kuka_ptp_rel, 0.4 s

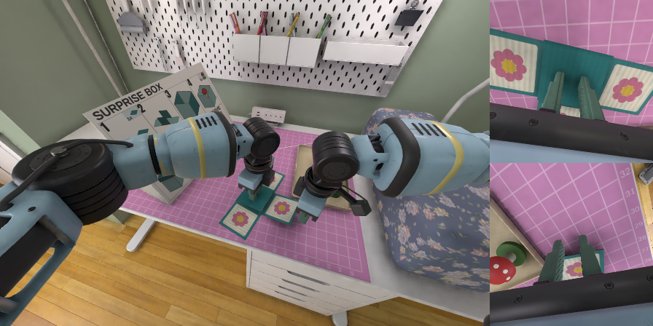R joints 127 45 -101 119 86 -81 21, 457 -186 41, 0 0 -100, -79 61 0, 22. L joints 121 -2 -95 69 87 -83 -57, 547 -67 24, 0 0 -100, 79 -61 0, 22. Torso joints 255. Base. Camera 239 -7 467, 70 -6 -71, -9 -100 0

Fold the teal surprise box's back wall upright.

R: PTP_REL {A1 0.01, A2 -0.01, A3 0.01, A4 0.05, A5 -0.01, A6 -0.03, A7 0.06}
L: PTP_REL {A1 3.36, A2 1.86, A3 0.97, A4 1.16, A5 2.74, A6 -1.93, A7 -1.07}
